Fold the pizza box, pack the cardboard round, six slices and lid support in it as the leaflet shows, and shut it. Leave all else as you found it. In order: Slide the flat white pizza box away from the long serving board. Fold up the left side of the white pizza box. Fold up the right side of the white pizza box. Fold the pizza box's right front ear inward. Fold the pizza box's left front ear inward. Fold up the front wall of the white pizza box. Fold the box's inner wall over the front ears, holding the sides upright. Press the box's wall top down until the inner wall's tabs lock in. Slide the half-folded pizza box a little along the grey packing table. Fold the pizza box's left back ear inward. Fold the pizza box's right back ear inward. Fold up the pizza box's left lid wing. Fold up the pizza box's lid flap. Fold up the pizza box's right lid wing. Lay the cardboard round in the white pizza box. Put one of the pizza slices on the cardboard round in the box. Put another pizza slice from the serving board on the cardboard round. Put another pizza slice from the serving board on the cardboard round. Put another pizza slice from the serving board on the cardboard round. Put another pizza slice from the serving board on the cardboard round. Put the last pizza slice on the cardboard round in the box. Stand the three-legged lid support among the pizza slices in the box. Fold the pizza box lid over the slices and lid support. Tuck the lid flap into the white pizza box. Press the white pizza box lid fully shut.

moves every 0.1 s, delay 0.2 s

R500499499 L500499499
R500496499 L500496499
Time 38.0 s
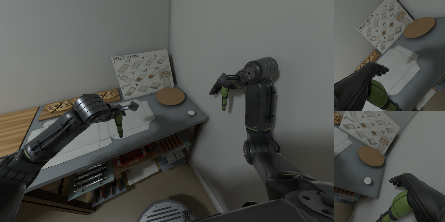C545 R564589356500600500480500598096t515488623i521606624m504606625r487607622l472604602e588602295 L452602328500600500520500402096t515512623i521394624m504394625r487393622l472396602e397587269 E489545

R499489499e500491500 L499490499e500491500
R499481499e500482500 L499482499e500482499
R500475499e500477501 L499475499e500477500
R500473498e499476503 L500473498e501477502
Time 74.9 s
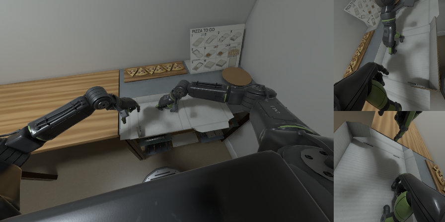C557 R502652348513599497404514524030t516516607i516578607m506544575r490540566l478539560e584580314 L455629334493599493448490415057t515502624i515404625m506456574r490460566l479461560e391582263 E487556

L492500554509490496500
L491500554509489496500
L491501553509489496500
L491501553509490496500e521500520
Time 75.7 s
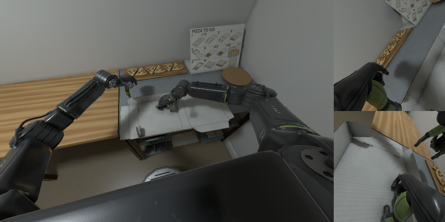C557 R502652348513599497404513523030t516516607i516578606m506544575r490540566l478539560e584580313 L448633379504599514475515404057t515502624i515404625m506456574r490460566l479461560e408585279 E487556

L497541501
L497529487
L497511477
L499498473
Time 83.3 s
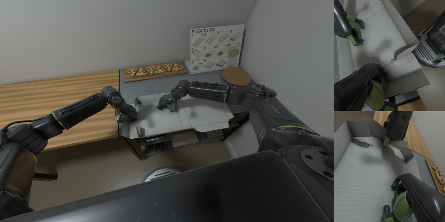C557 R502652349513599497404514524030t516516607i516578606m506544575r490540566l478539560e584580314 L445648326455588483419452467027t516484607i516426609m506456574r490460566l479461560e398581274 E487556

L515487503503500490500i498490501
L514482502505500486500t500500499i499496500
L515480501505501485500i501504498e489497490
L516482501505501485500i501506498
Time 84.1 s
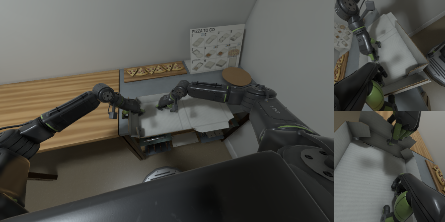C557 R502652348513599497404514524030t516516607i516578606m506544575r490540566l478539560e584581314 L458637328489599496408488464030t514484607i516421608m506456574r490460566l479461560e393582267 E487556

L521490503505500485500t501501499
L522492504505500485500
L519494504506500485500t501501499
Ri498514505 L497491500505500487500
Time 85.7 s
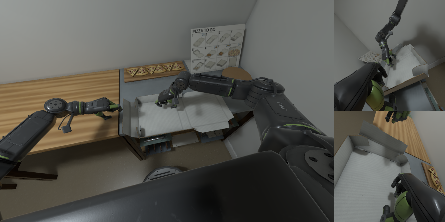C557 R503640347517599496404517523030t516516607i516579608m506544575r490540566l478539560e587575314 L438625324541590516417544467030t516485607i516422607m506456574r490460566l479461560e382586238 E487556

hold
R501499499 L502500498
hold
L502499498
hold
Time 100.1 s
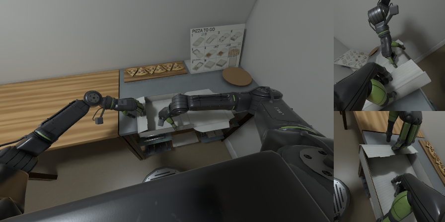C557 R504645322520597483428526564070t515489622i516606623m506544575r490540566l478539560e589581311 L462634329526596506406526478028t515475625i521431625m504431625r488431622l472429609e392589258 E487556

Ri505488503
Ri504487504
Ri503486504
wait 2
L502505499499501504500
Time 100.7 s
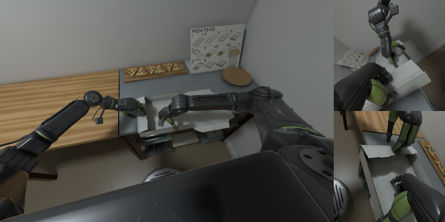C557 R504645322519597484428525564069t515489622i517604624m506544575r490540566l478539560e589581311 L462634329526596506406526478028t515475625i521431626m504431625r488431622l472429609e392589258 E487556

Ri502488503 L504507500498501507500
L505508500497500511500i501498500
L504509500497500515500
Rt496503500 L503509499496500516500
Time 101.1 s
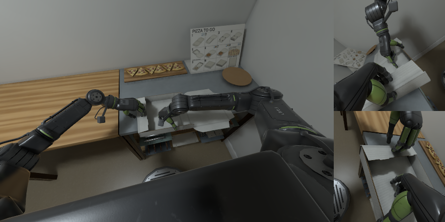C557 R504645322519597484427525564068t514490622i517602625m506544575r490540566l478539560e589581312 L463636330514599503404515477027t515475625i521433625m504432625r488431622l472429609e393587262 E487556

Ri501489502 L502512498496500515500m500498501
L500516498496500515500i500495502e508493514
L498520497496500514500i500493503e509495513
Rt497502500 L494524497497500510500m499495503
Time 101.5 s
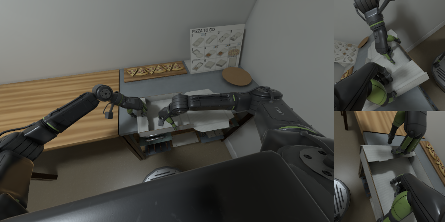C557 R504645322519597483427525564067t514490622i517602625m506544575r490540566l478539560e588581312 L464635330497600500403497477025t515475625i521435623m504435624r488431622l472429609e395582269 E487556

Ri500490502 L489529496i500490504m499494503
L486534496499504502500i500487504m499492503
R498501502500500500500t498501500 L498501502500500500500t500499500m499492504r500501500l500501500
Rt499501500i500491502 L499501502499498501500i500485505m500491504
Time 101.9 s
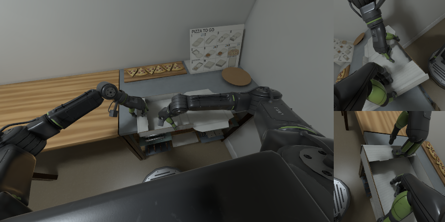C556 R503645322519597483427526563066t513491622i517601625m506544575r490540566l478539560e587581313 L464636331495600501402495479023t515475625i521438623m504436623r488431622l472429609e396582272 E487556

Li500489503
Rt500502501i499498501
Ri499499500 Lm500498501
Rt500502501i499500500 Li500493501
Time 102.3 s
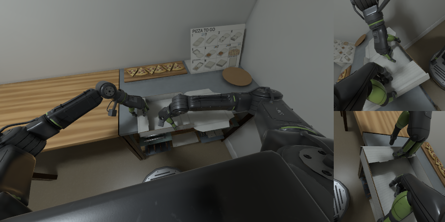C557 R504645322518597484427524564063t514490622i516593627m506544575r490540566l478539560e589581311 L465634331495600500403495478029t515474625i521430627m504429627r488431622l472430609e397582270 E487556

Rt501502500 L499505499i500494500m500501500
Rt501502500i500501500 Li500495500
Ri500502499 Lm500502500
Ri500503499 Li500496500m500502500
Rt500502501 Lm500502499
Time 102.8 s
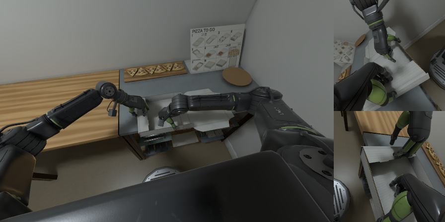C557 R503645322519597484427525563062t515491623i516593627m506544575r490540566l478539560e589581311 L465634331495600500403495478029t515474625i521430626m504429626r488431622l472430609e397582270 E487556

Ri499503500 Li499496500m500502499
Li499497500m500503499
Rt500502500i499503499 Li499498500
R501501500t500501500i499504499 Li500499500m500501500
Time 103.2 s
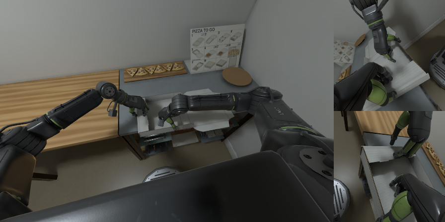C557 R504645322519597484427525563062t515491623i516594627m506544575r490540566l478539560e589581311 L465635331495600500403495478028t515474625i521429626m504431626r488431622l472430609e397582270 E487556

Ri499505499
Rt500501501 Li500500501
Rt500501500i500506498
Ri500505498 Li500501501
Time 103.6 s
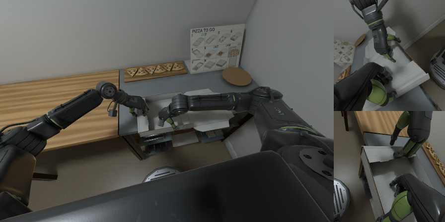C557 R504645321519597484427525563064t516491623i515596626m506544575r490540566l478539560e589581311 L465635331495600500403495478027t515474625i521430626m504432625r488431622l472430609e397582270 E487556

Rt499501500i500506498 Li500501500
Rt499501500
Ri500505499
Ri500503499 Li500501500
hold
Li500502500
Rt498501501i500501500
Li500502499
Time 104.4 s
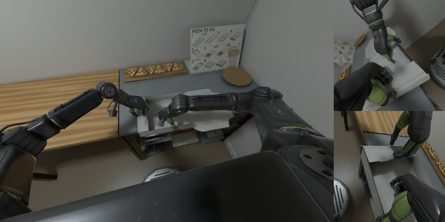C557 R504645321519597484427525563065t516491623i515599625m506544575r490540566l478539560e588581311 L465635331495600500403495478027t515474625i521431625m504432625r488431622l472430609e397582270 E487556

Ri500499500 Li500503499
Rt498501500
Rt499502500
Rt499502500i501498501
Ri501497501 Li500503500m500499500
Ri501496501 Li500504500
Ri500496501
Ri500495501
hold
Ri500495501
hold
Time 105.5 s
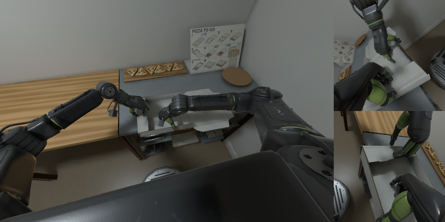C557 R503645321519597484427525564063t516491623i515596626m506544575r490540566l478539560e588581311 L466635331495600500403495478027t515474625i521432626m504432625r488431622l472430609e397582270 E487556

Rt498501500
Li499504499
hold
hold
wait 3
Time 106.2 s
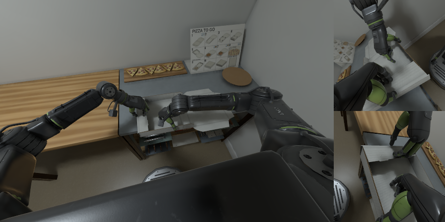C557 R504645322519597484427525564063t516491623i516595626m506544575r490540566l478539560e588581311 L466635331495600500403495478026t515474625i521433625m504433625r488431622l472430609e397582270 E487556

Ri501497501
Li500502500
hold
Lm500501500
Ri501498500
hold
Ri501499500 Li501502500m500499500
Ri500499500 Lm500499500
hold
Li500501500
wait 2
R502502499498501497500 L494501496500500500500
R503503497496503495500t498501500i501498501 L491498494500499497500
R503505497496504495500i500497501 L493498494500499496500
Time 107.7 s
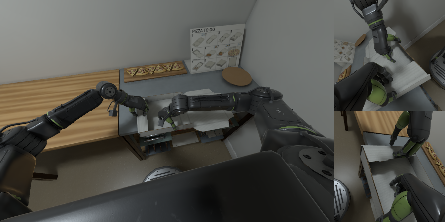C557 R504645321519597483428526564064t516491623i516596626m506544575r490540566l478539560e588581311 L465635330495600500403495478026t515474625i521433625m504432625r488431622l472430609e396582270 E487556

R502507497497504497500
R503508497498503498500t499501500
Li500499500
Rt500501500i501498500 L499504498
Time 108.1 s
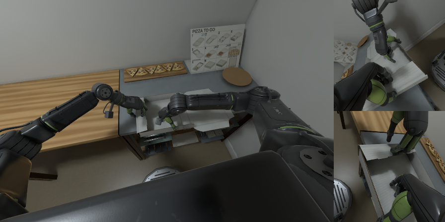C557 R503644321519596481431527567063t514492623i515595626m506544575r490540566l478539560e587581312 L464634329499600501403499477026t515474625i521434625m504432625r488431622l472430609e395582267 E487556

L499508498
Ri500499500 L499511498499500501500
Rt500501501 L499511498499500502500i500498501
Rt501501501 L498508498m500501500
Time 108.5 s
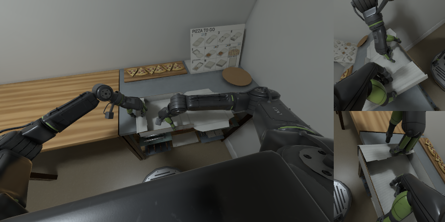C557 R503645321519596481431527567063t515492623i516596626m506544575r490540566l478539560e587581312 L464636329499600501403499477026t515474625i521433625m504432625r488431622l472430609e395583267 E487556

Ri500498501
Rt500501500 L498504498499500501500
R504507498t500501500
Lt500500499
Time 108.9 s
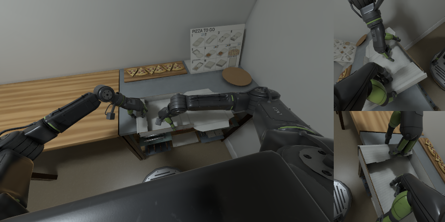C557 R503645321519596481431527567064t515491623i515596626m506544575r490540566l478539560e587581312 L464637329498600500403498477027t515474625i521432626m504431625r488431622l472430609e395583268 E487556

Ri500499500 Lm500502500
hold
Ri500501500
Ri500501500 Lm500503500
hold
Ri500502499
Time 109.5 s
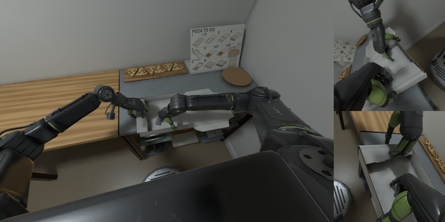C557 R503645321519596481431527567064t516491623i515596626m506544575r490540566l478539560e587581312 L464637329498600500403498477027t515474624i521432626m504432625r488431622l472430609e395583268 E487556

Ri500503499 Lt500500501i500499500
Ri500504499
Ri500504499
hold
Li500501500
Ri500504499
Lm500503500
hold
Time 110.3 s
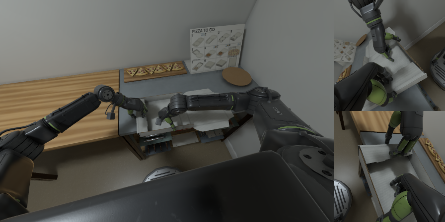C557 R503645321519596481431527567064t516491623i515597626m506544575r490540566l478539560e587581312 L464637329498600501403498477027t515474624i521432626m504432625r488431622l472430609e395583268 E487556

hold
hold
Lt500499499
hold
Lt500498499
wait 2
Lm500503499
hold
Ri500505499
L497503499499500501500
hold
Ri500505498 Lt500499501
Rt499498500 Li500501499m501502500
Rt499497500i500506498
Rt499497500
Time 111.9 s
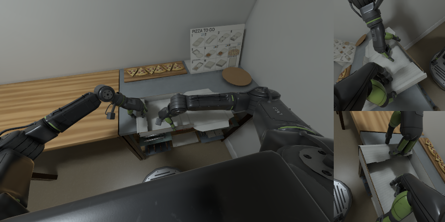C557 R503645321519596481431527567064t516491623i516597626m506544575r490540566l478539560e587581312 L464637330497600500403498477027t515474624i521432626m504433625r488431622l472430609e395583268 E487556

Ri500505499 Lm500501500
Ri500504499
Ri500503499 L497503498499500502500t500502499i500496500m500497500r500497500l501497500
L496502498498500503500t500503499
Ri500502500 L496503498498500504500i500497501m500497501
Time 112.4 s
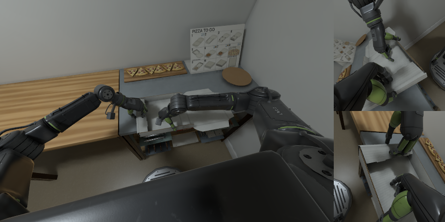C557 R503645321519596481431527567068t515488623i516598625m506544575r490540566l478539560e587581312 L463637330497600500403497477026t515474625i521433625m504432625r488431622l472430609e395583268 E487556

Ri500501500 L497505499499500504500t500502500i500498501l500499500
Rt501500500i500501500 L498508499499500504500m500499501
Ri500500501 L498510499498500506500
L497513499498500506500
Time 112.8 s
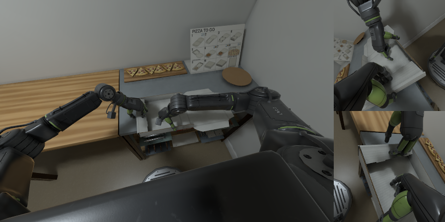C557 R503645321519596481431527567068t515488623i516597625m506544575r490540566l478539560e587581312 L463637330493600499403493477033t515477624i521430625m504429625r488429622l473427609e396582270 E487556

Ri500499500 L495515498i500498500
Ri500500499 L493517497499502500500m499498502
Ri500502499 L493517498500507495500i500501500m499499502
L494514498500507495500i500501500
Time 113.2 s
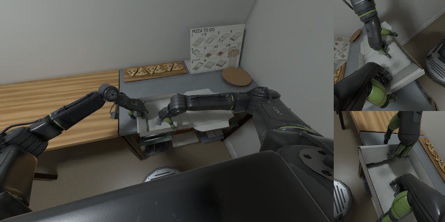C557 R503645321519596481431527567067t516488623i516596626m506544575r490540566l478539560e587581312 L462641329488599498403488478034t515477624i521428625m504428625r488429622l473427609e397583270 E487556

L496508498500504498500
Lm500502500
Ri499502499 Li500503500
Lm501502500
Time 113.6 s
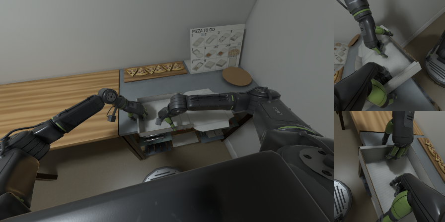C557 R503645321519596481431527567067t516488623i516597626m506544575r490540566l478539560e587581312 L462645329494600500401494486035t515477624i521427626m503427626r488429622l473427609e397586269 E487556

Li500504500m501502500
Ri499501500 Lm501503499
Ri499500500
hold
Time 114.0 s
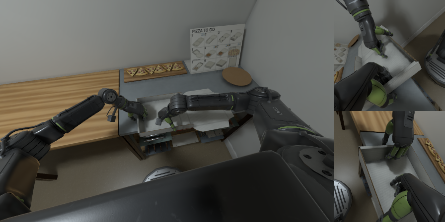C557 R503645321519596481431527567068t516488623i515597625m506544575r490540566l478539560e587581312 L462645329494600500401494486034t515477624i521428626m504428626r488429622l473427609e398586269 E487556

Ri500499500 Li500504499
Ri500499501
Ri500498501 Lm500502499
hold
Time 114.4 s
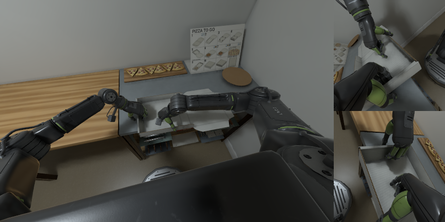C557 R503645321519596481431527567067t516488623i515596626m506544575r490540566l478539560e587581312 L462645329494600500401494486034t515477624i521429625m504429626r488429622l473427609e398586269 E487556

hold
Lm500502499
Rt499500500
hold
Ri499500500
hold
Lm500502500
Li501504500
Ri500501499
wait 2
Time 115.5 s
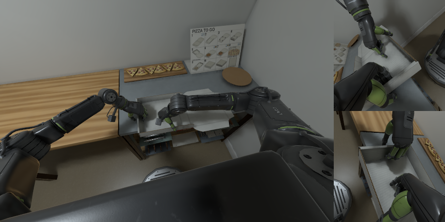C557 R503645321519596481431527567068t515487623i515596626m506544575r490540566l478539560e587581312 L462645329494600500401494486033t515477624i521429625m504429625r488429622l473427609e398586269 E487556

Ri500501500
Ri500500501
Rt500501500i500499501 Li499503499
hold
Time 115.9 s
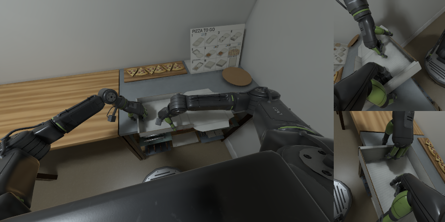C557 R503645321519596481431527567068t515487623i516597626m506544575r490540566l478539560e587581312 L462645329494600500401494485033t515477624i522429626m504429625r488429622l473427609e398586269 E487556

Ri500499500
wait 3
Ri499500500
hold
Lm500501499
hold
Lm500501500
L497501499t500495500i500501500m500500501r500505500l500505500
Li501500500
Ri500501500 Lr500505500l500505500
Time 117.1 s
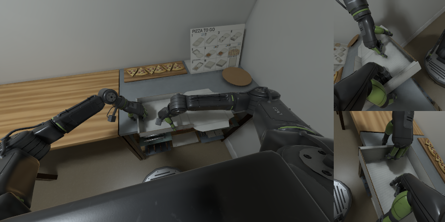C557 R503645321519596481431527567067t515488623i515596626m506544575r490540566l478539560e587581312 L462645329494600500401494486033t515477624i521429625m504429625r488429622l473427609e398586269 E487556

Lt500496500r499500500l500505500
Lt500496500i499500500m500500499l500505500
Li499500500l500505500
Lt500496500l500505500
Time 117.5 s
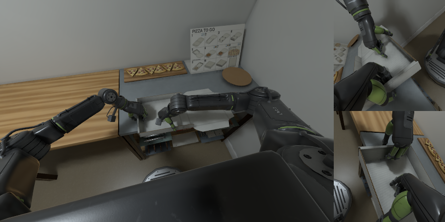C557 R503645321519596481431527567067t515488623i515596626m506544575r490540566l478539560e587581312 L462645329494600500401494486028t515471624i521428625m504428626r487431622l472435609e398586269 E487556

Ri500502499 Lt500497500r501501500l500505500
Lt500497500m500500501l500505500
Ri500503499 Lt500497500l500502500
Lt500497500r500501500l501500500
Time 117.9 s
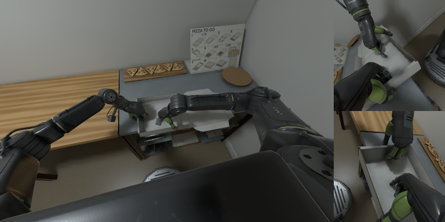C557 R503645321519596481431527567067t515488623i516597626m506544575r490540566l478539560e587581312 L462645329494600500401494486025t515467624i521427625m504428625r488431622l472440610e398586269 E487556

Ri500502500 Lt500497500
Lt500497500m500500499
Ri500501500 Lt499500500m500502499l500498500
Lt501489496i500507499m500505499r500503499l500492500
Lt503476489i500514497m500509498r500504499
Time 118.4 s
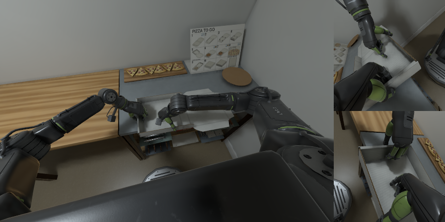C557 R503645321519596481431527567067t515488623i516597626m506544575r490540566l478539560e587581312 L462645329494600500401494486022t515464625i521427625m504427625r488431622l473439610e398586269 E487556

Lt505466482i500521495m500512497r500506498
Ri499502499 Li500519494
Lt504469484i499519494m501511496r501506498l500501499
hold
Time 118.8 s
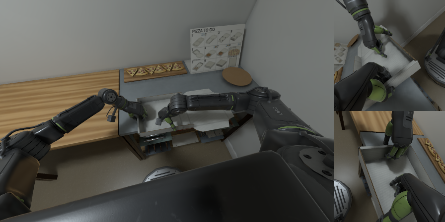C557 R503645321519596481431527567067t515488623i516596626m506544575r490540566l478539560e587581312 L461645329494600500401494486016t515460623i521429625m504429625r487432621l473431610e398586268 E487556

Ri499501500
Lr500505499l500501500
R504503498i500500501 L499500499500499499500
R504494498 L498500499500500497500
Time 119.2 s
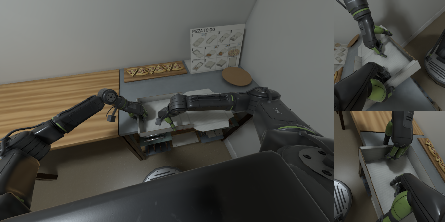C557 R503644321519596481431527567067t515488623i515597626m506544575r490540566l478539560e587581312 L461645329494600500401494486016t515460623i520430625m504430625r488432621l473433609e398586268 E487556

R503480499498501497500i500498500 L497500499500500494500
R500464498i500503499 L498500498501500492500e496502493
R496463503500497499500i500508498 L498500498501500493500t504470484l500499500
R488475514501489501500i500509498
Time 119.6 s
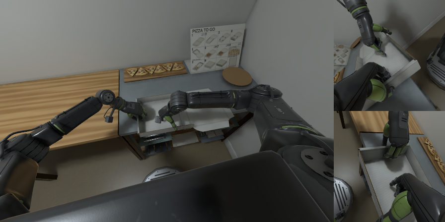C557 R504637320521595479432530567067t515488623i515596626m506544575r490540566l478539560e588577312 L461645328502600500401503486015t515460623i520430625m504430625r487432621l473434609e396587265 E487556

R482487523501484502500 L501499499500499501500
R480491527501482503500 L502499500500499505500
R480492527502482503500 L502499500499500508500
R482493526502482503500t500499500 L502499500499500508500
